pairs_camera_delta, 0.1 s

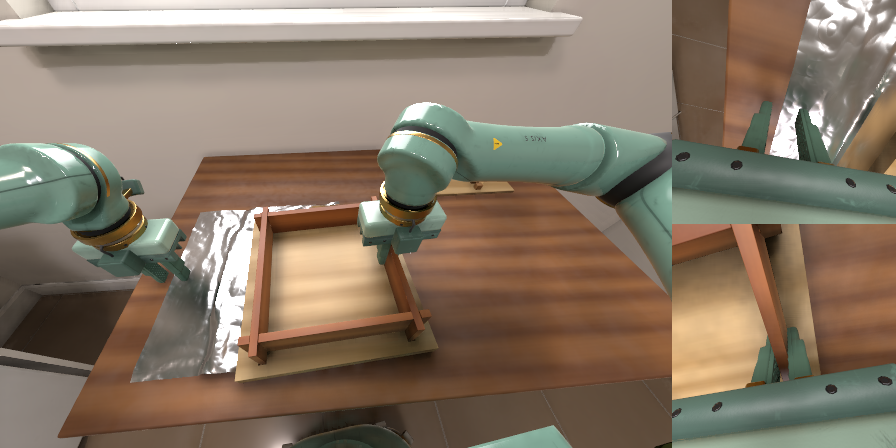R 91 56 397, 0 64 77, 99 -11 9, 10. L -292 89 398, 0 64 77, 100 -7 6, 28. Base. Head -10 50. Camera 376, 0 -64 -77

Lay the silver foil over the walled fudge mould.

R: position x=+0 y=+0 z=+0 grip=-10 | L: position x=+6 y=+0 z=+2 rotation rx=-0.1 ry=+0.0 rz=+0.0 grip=-14 | base forward=+0 left=+0 turn_left=+0.0 | head pan=+0.1 tilt=+0.0
